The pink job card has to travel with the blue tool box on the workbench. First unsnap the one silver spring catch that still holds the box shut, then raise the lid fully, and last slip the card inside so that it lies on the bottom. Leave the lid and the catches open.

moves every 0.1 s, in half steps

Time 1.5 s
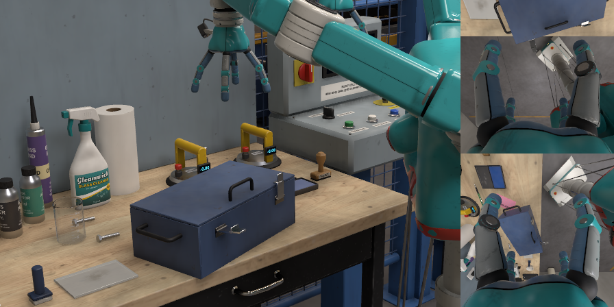C518 R559577687501600500485500401126t500427623i572500623m500572623r428500623e622528722 L499586629500600501515499599126t500573623i573500623m500427623r427500623e533549567

R502498499t500501500i499500500m500499500r501500500 L502498499
R495510504496496508500t500509500i491500500m500491500r509500500
R488532510491490520500t500512500i488500500m500488500r512500500
R480546513487488528500t500511500i489500500m500489500r511500500
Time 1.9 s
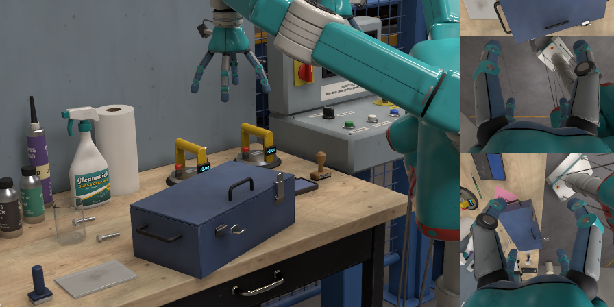C518 R557582688491599495491494401112t500437624i562500624m500562624r438500624e624532726 L499586629500600501515499599126t500573623i573500623m500427623r427500623e533550567

R474550513487486531500t500508499i492500499m500492499r508500499 L503496503
R471552508487486531500t500505500i496500500m500496500r504500500
R469552507485486530500t500500501i499500500m500499500r501500500
R467554503485486530500t500504501i486500500m500486500r514500500
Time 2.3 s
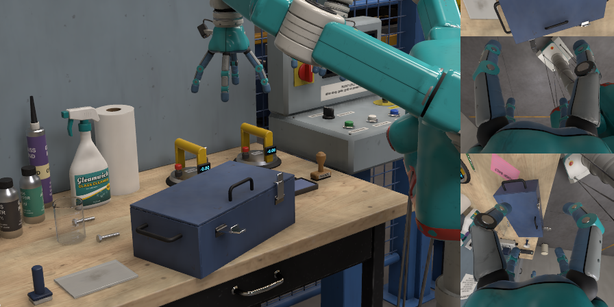C518 R550594690470594482504482402102t500442624i557500623m500557623r443500623e625550739 L499586629500600501515499599126t500573623i573500623m500427623r427500623e533550567

R464556500487486531500t500499500i499500500m500499500r501500500
R463556496488486533500t500505500i491500500m500491500r509500500
R460556491489486532500t500500499i506500499m500506499r494500499
R456558487488484530500t500500499e501536507
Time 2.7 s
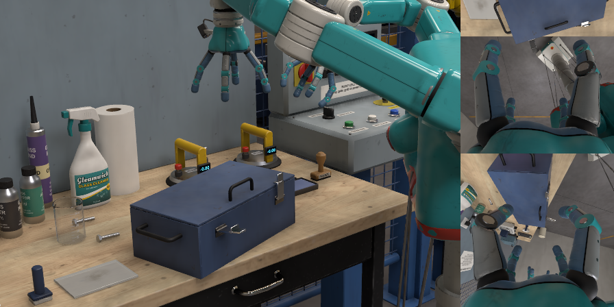C518 R540607688451582469520476405093t500445624i552500623m500552623r448500623e625569746 L499586629500600501515499599126t500573623i573500623m500427623r427500623e533550567

R453558483488484530500e498528507
R448558480491486527500e470578514
R439558472493486523500i501500500m500501500r499500500e444628514 Le500500500
R432558463495486519500e428630499
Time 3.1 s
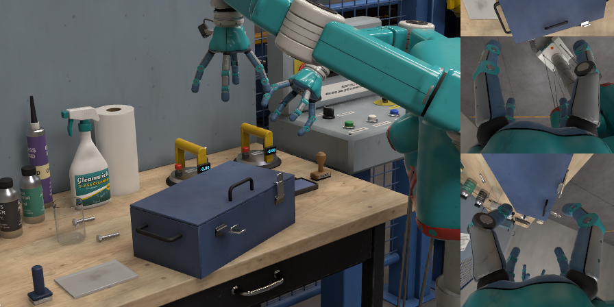C518 R527620682441568457536475410099t500444623i556500623m500556623r444500623e618586748 L499586629500600501515499599126t500573623i573500623m500427623r427500623e533549567

R432560457500486516500
R445550460502488512500
R469528474501494507500
R490510490
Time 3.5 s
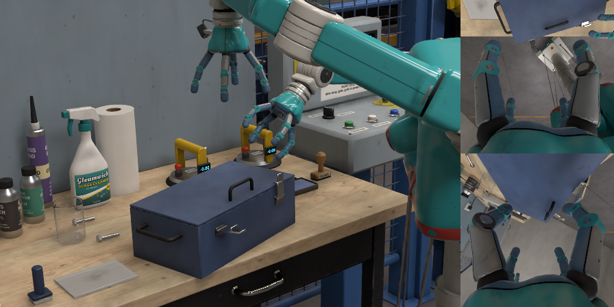C518 R517629675440564452545478413099t500444623i556500623m500556623r444500623e605604745 L499586629500600501515499599126t500573623i573500623m500427623r427500623e533550567

R499500498501500502500
hold
hold
hold
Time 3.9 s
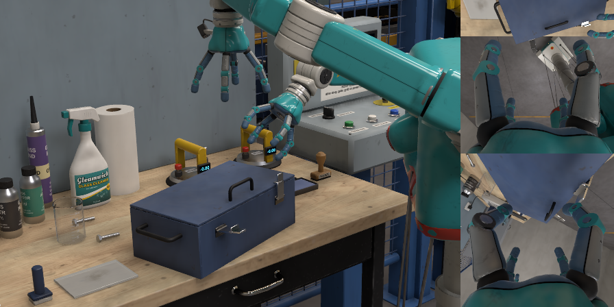C518 R517630674439564453545479413099t500444623i556500623m500556623r444500623e605605745 L499586629500600501515499599126t500573623i573500623m500427623r427500623e533550567

hold
R504494502
R506492501
hold
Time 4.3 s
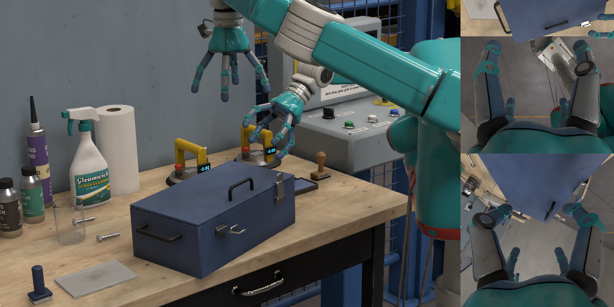C518 R517629675439564453545479413099t500444623i556500623m500556623r444500623e605605745 L499586629500600501515499599126t500573623i573500623m500427623r427500623e533550567

hold
R497514490503496500500
R492532481506492501500
R491538479506490501500
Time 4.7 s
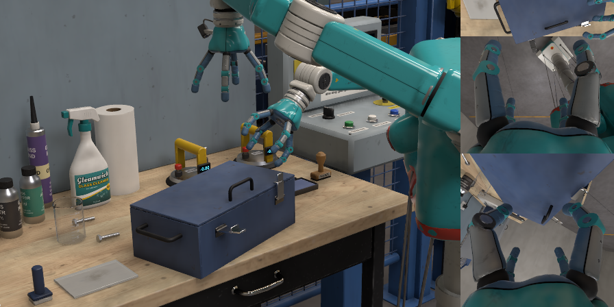C518 R516634672441565452548481415099t500444623i556500623m500556623r444500623e603608744 L499586629500600501515499599126t500573623i573500623m500427623r427500623e533550567

R494536477506490501500
R506524475508488501500
R518512475512484498500
R523506474513484500500
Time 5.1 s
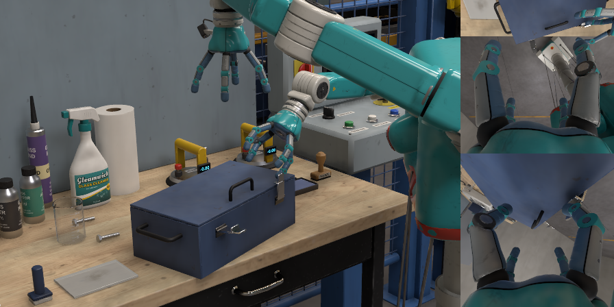C518 R517640667446569451557487419099t500444623i556500623m500556623r444500623e600611742 L499586629500600501515499599126t500573623i573500623m500427623r427500623e533550567

R527504473511486501500
R535506470508486504500
R539508466507488505500
R539516466507490505500
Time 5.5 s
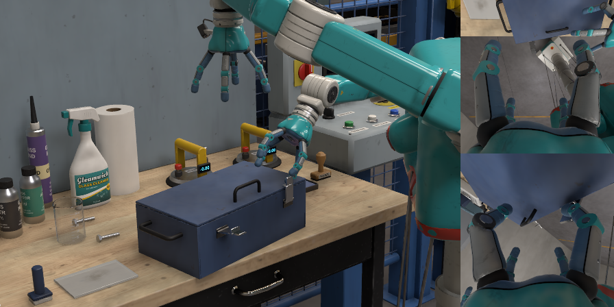C518 R524642660449570451565495425099t500444623i553500623m500556623r444500623e599613741 L499586629500600501515499599126t500573623i573500623m500427623r427500623e533549567

R538526467507490505500i502500500
R531534475508490504500i506500500e505520493
R525540477508490504500i513500501e504520492
R515536483508492504500i521500501
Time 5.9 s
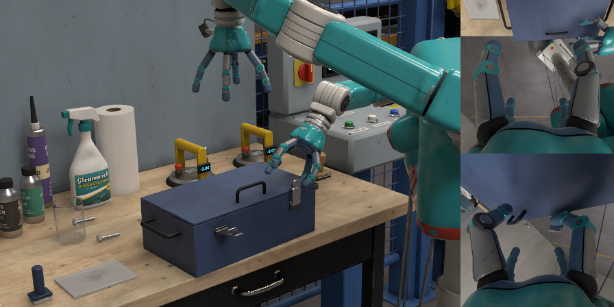C518 R530646657449572453571504430099t500444623i533500621m500556623r444500623e599615740 L500586629500600501515499599126t500573623i573500623m500427623r427500623e533549567

R507528479507494499500i530500502
R489500468509498498500i538500500
R471474457510502497500i543500499
R458476457515508503500i541500495
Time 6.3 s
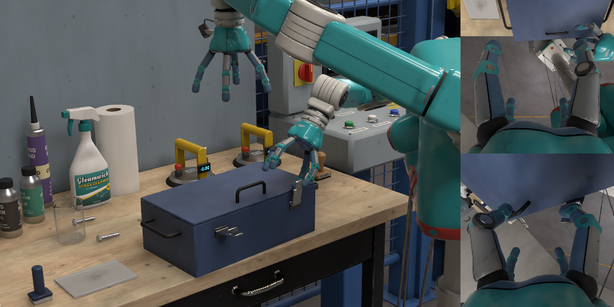C518 R527642651450577461572512431099t500444623i558500623m500556623r444500623e589616736 L499586629500600501515499599126t500573623i573500623m500427623r427500623e533550567

R457492460519512511500i530500493
R463502463521514514500i518500495
R464508465521516517500i508500498
R464512465519516518500i497500502
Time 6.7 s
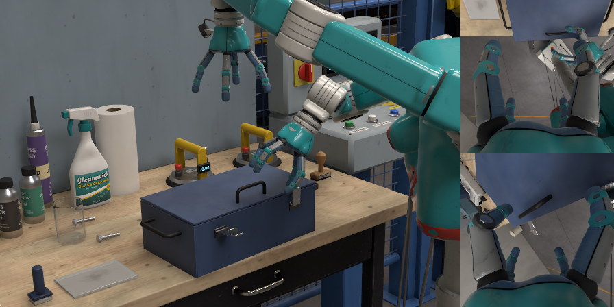C518 R519641645440578482563533430099t500444623i585500614m500556623r444500623e571619723 L499586629500600501515499599126t500573623i573500623m500427623r427500623e533549567

R467514465519514518500i486500507
R467508468521512519500i481500507e452504443
R469504474522510518500i480500505e451486452
R478500485516506513500i482500503e466480471
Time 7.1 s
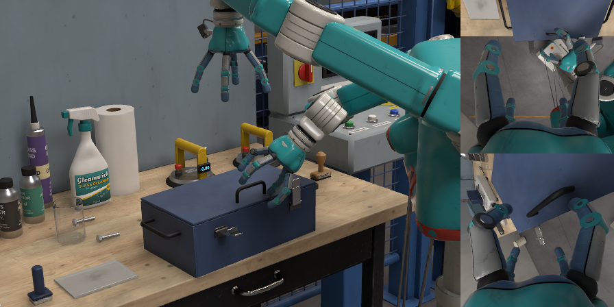C518 R511644639430571499553551432099t500444623i563500622m500556623r444500623e560620710 L499586629500600501515499599126t500573623i573500623m500427623r427500623e533550567

R489498493i490500501e483482488
R496496498501502502500e493490498
Re497496500
hold
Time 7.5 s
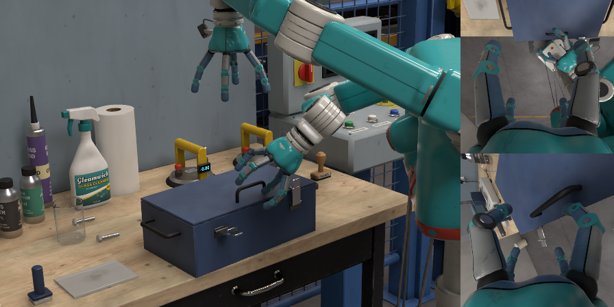C518 R510644638429570501551553432099t500444623i556500623m500556623r444500623e557617709 L499586629500600501515499599126t500573623i573500623m500427623r427500623e533549567

hold
R518482522499512493500e492472509 L503508500500504500500
R533470545499524483500e486444521 L504520502499508498500
R529466559501530482500e488432527 L506536501497512497500
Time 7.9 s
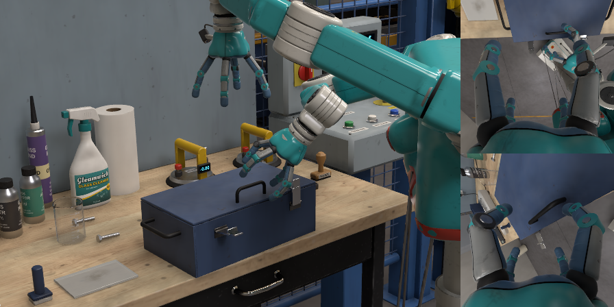C518 R514640645435576509547549426099t500444623i556500623m500556623r444500623e556611711 L499589629501600500519500598126t500573623i573500623m500427623r427500623e532551567

R521468565502532483500e494426531 L507552502497516497500
R518470570503532482500e502428534 L507568502496522495500
R518470570503532482500e507426531 L510578502496524495500
R518470567505532483500e509424531 L511582504496524495500
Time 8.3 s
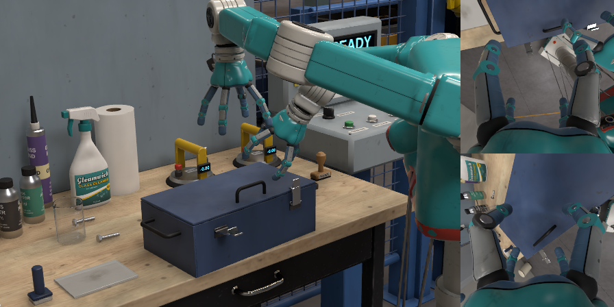C518 R518634661450583525534545418099t500444623i556500623m500556623r444500623e556595718 L501606630504600497535502594126t500573623i573500623m500427623r427500623e529558566

R520472566505532483500e514428527 L511584501496524495500
R524480562504532486500e517434525 L513584500497524497500
R528488557504532486500e518442519 L513582500497524497500
R522492537502522490500e513462513 L513588500497522497500
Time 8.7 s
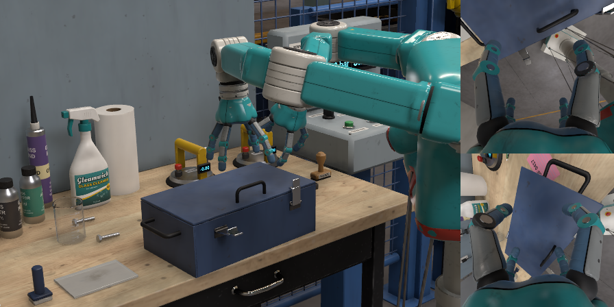C518 R524631675466586538518545413099t500444623i556500623m500556623r444500623e560581724 L503625630506600493551502586126t500573623i573500623m500427623r427500623e527568566

R511494517502510496500e505476503 L513586500499520498500
L509560498499514498500
L504524499
R503496500 L504504499500502500500
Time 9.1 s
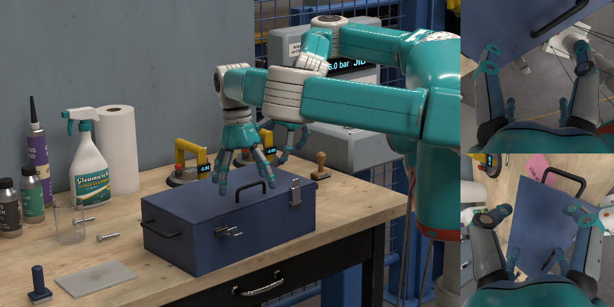C518 R525631676468586539517546413099t500444623i556500623m500556623r444500623e560578724 L504637630507599492558503581126t500573623i573500623m500427623r427500623e526576567

hold
hold
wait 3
L503494500
L503492500
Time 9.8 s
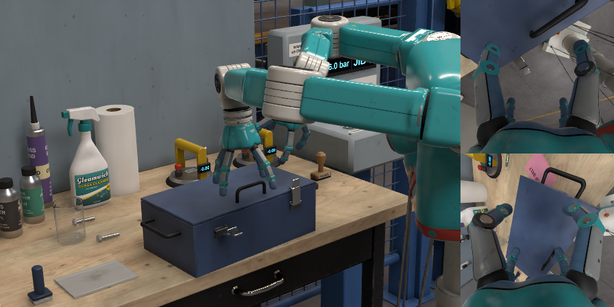C518 R525631676468586539517546413099t500444623i556500623m500556623r444500623e560578725 L504637630506599492559503581126t500573623i573500623m500427623r427500623e526576567

hold
hold
hold
R508516501502500499500 L498540504
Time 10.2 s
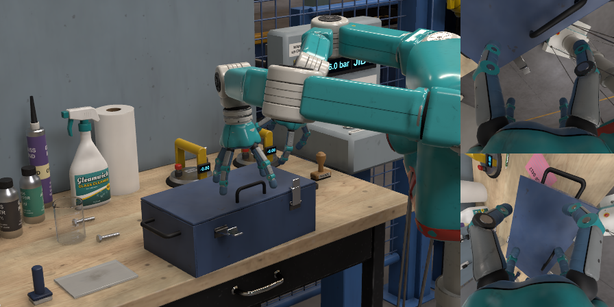C518 R525632676468586539517546413099t500444623i556500623m500556623r444500623e560578725 L504637630506599492559503581126t500573623i573500623m500427623r427500623e526575567

R517536502503498497500 L495576509501502502500
R521546501503498497500 L488558517505502503500
R520542499503498497500 L483518521508500504500
R520526489 L490500513
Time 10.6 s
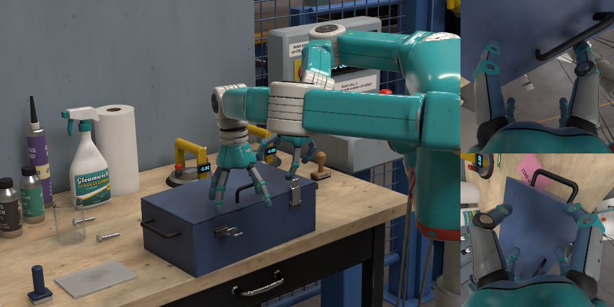C518 R529642676469586541519548414099t500444623i556500623m500556623r444500623e560584724 L501648634505600496559501581126t500573623i573500623m500427623r427500623e527583570

R519512482502498499500
R518506478500496500500
R520506477502494499500
R526510472502494499500m500507499
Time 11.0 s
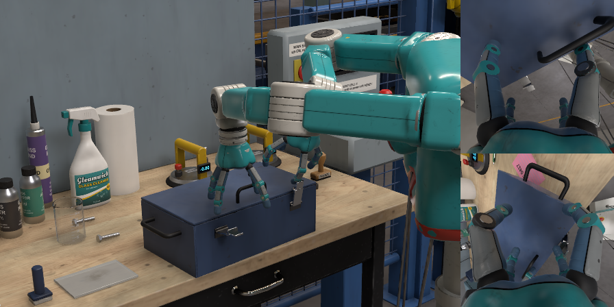C518 R532643671468586540522548415094t500444623i556500623m500552623r444500623e557586721 L501648634505600496559501581126t500573623i573500623m500427623r427500623e528583571

R528514468502494499500m500508499
R528518468502494499500
R525522470503494500500m500503500
R518528475501492504500m500501500e486522476
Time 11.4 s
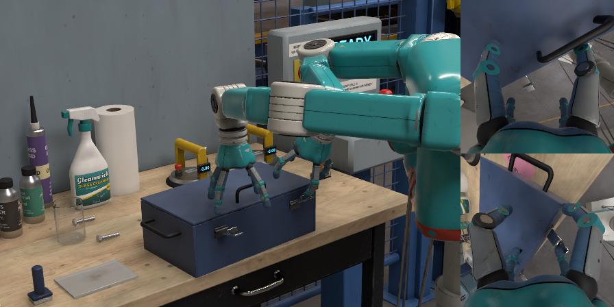C518 R537649664466585540525549416100t500444623i556500623m500558623r444500623e553592715 L501648634505600496559501581126t500573623i573500623m500427623r427500623e528583571

R515528480499492506500
R511518488499492506500
R505504493499492506500
R494478492498494504500m500502501
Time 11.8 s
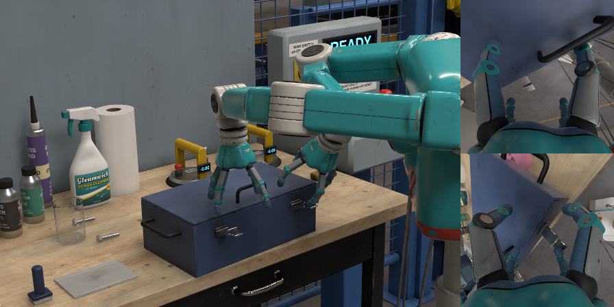C518 R539652662460584536528549418098t500444623i556500623m500555623r444500623e552595713 L501648634505600496559501581126t500573623i573500623m500427623r427500623e528583571

R485456491
R489462493m500501500
Rm500499500
hold
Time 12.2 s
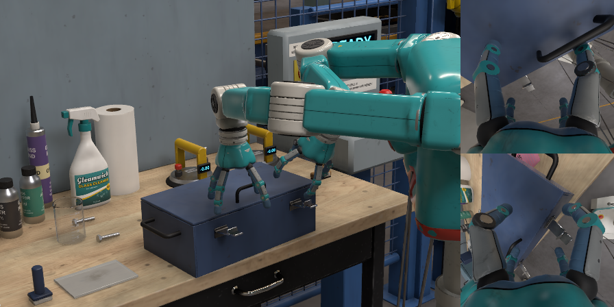C518 R536646661460584536529549418099t500444623i556500623m500557623r444500623e551591713 L501648634505600496559501581126t500573623i573500623m500427623r427500623e528583571

Rm500499500
R500496497 L502494499
R497496493500498503500 L507476489
R490496488 L511452478
R484494480498498504500 L506424472
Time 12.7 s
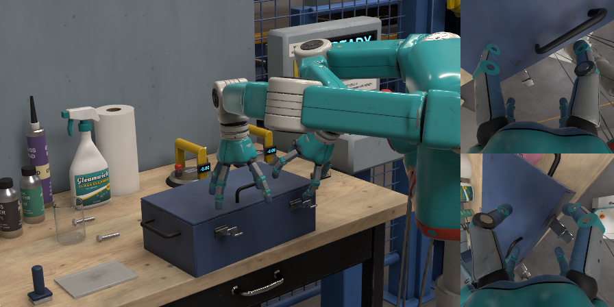C518 R535646659458584535529549418099t500444623i556500623m500557623r444500623e550591712 L502643632505600496559501581126t500573623i573500623m500427623r427500623e526580567

R477494472499498506500 L502402470
R471494467499498508500 L499392467
R466494461499498508500 L494392464
R458494454499496511500e479494461 L489396460
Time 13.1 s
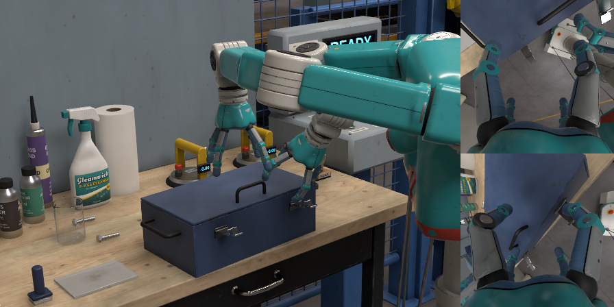C518 R528646652454582534527550418099t500444623i556500623m500557623r444500623e547592705 L501621625504600496559501581126t500573623i573500623m500427623r427500623e524567559

R450496448499494511500 L487398459
R443496448499494511500 L485398458
R441496452497494512500 L483402460
R459496468498496510500 L485412466
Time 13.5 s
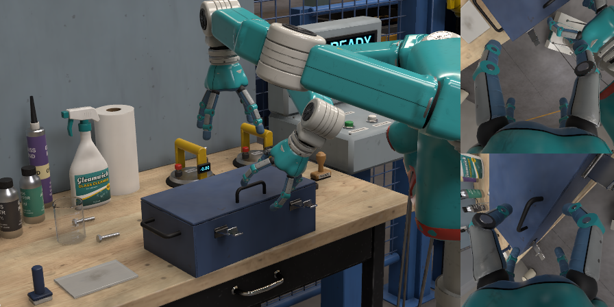C518 R516645641445578531526551418099t500444623i556500623m500557623r444500623e542591696 L498600616504600496559501581126t500573623i573500623m500427623r427500623e525556552

R480496485499498506500 L487424472
L491450482
R502496499 L495474491
L499490496
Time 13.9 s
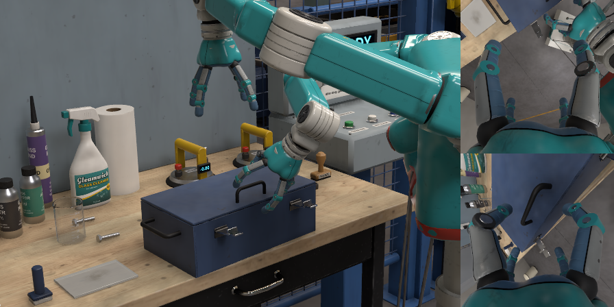C518 R513645639443577531526552418099t500444623i556500623m500557623r444500623e542591694 L495589611505600496559501581126t500573623i573500623m500427623r427500623e526551551

L502494499
hold
hold
hold
R470498504500496503500
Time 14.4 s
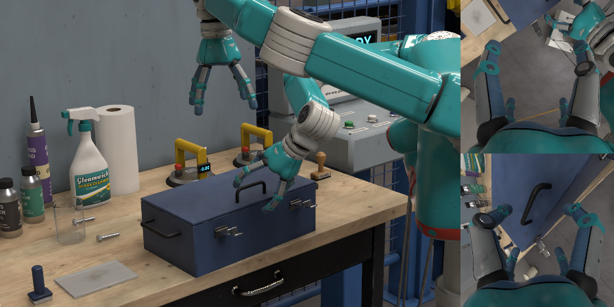C518 R513645639443577530526552418099t500444623i556500623m500557623r444500623e542591694 L495588611505600496559501581126t500573623i573500623m500427623r427500623e526551551

R439500508499492506500
R438498516499490506500
R453494518498490504500
R470478511497488500500e507476525
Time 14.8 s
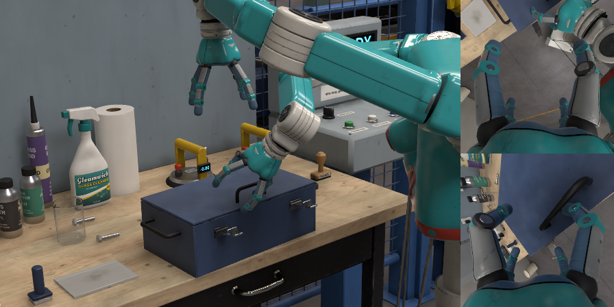C518 R500646641439575526530552420099t500444623i556500623m500557623r444500623e543590698 L495589611505600496559501581126t500573623i573500623m500427623r427500623e526551551

R483460504496486495500e507466525
R484446505495484491500e510458528
R482436512495484491500
R478428520495484491500
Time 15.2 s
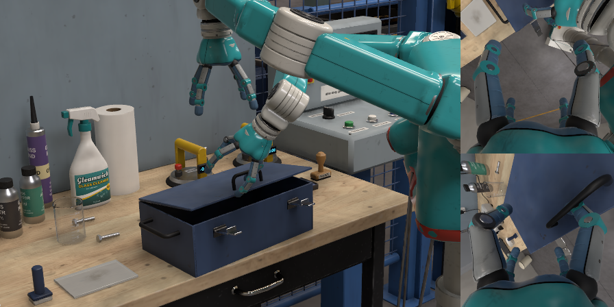C518 R496636643441579517541547422099t500444623i559500622m500556623r444500623e545582703 L495589611505600496559501581126t500573623i573500623m500427623r427500623e526551551

R476424524497482490500i496500501
R472424532497482490500
R467426539497482493500i495500501
R462432546495482494500
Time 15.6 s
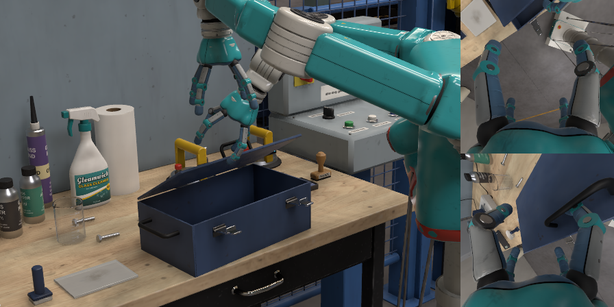C518 R490621649445583507554541427099t500444623i558500623m500556623r444500623e550573711 L495588611504600496559501581126t500573623i573500623m500427623r427500623e526551551

R460442552497482493500
R458450559498482494500i496500501
R456458563496482495500i498500501
R457466568495482497500
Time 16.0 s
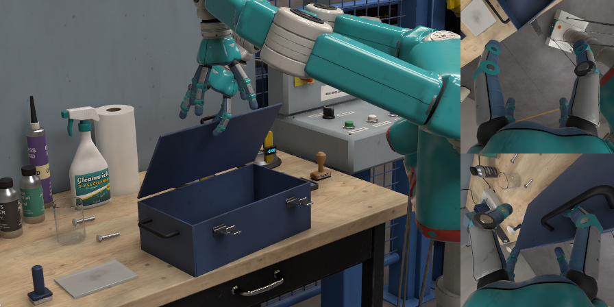C518 R481610661449586497565536433099t500444623i553500624m500556623r444500623e555570717 L495588611505600496559501581126t500573623i573500623m500427623r427500623e526551551

R457476571497482497500
R458488572500482497500i502500500
R461498572500484497500i503500499
R468504562500486497500i503500499
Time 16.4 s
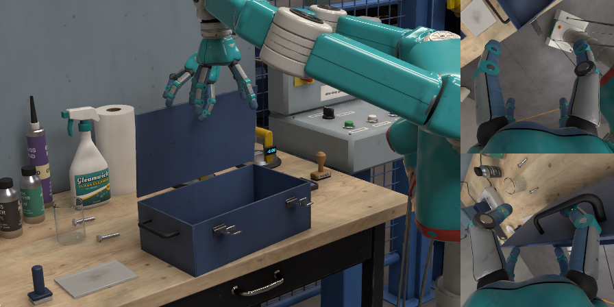C518 R471607676452587490574533441099t500444623i553500624m500556623r444500623e557571720 L495589611505600496559501581126t500573623i573500623m500427623r427500623e526551551

R476510550502486499500i503500499
R481514541503488500500i503500499
R486508534503490500500
R502480522504492502500i505500499
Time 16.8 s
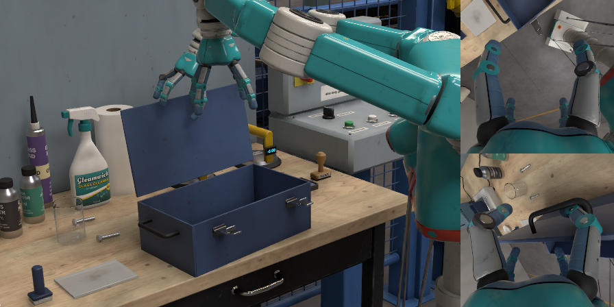C518 R466609685455588486580533449099t500444623i552500624m500556623r444500623e557573720 L495588611505600496559501581126t500573623i573500623m500427623r427500623e526551551

R517446512504492505500i507500499
R527426509505494506500i507500499
R533428509504494505500i502500500e524462517
R543436512502492506500i499500500
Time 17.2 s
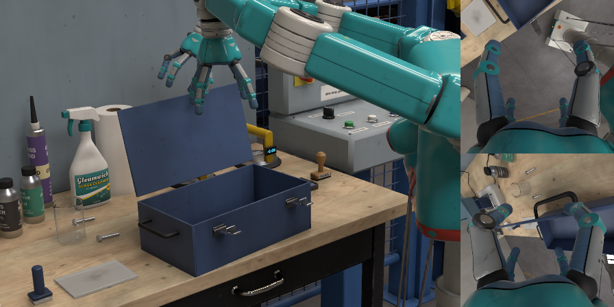C518 R470597688453587486581537454099t500444623i558500623m500556623r444500623e561567723 L495588611505600496559501581126t500573623i573500623m500427623r427500623e526551551

R549446517502490506500
R536468512
R515486503
hold
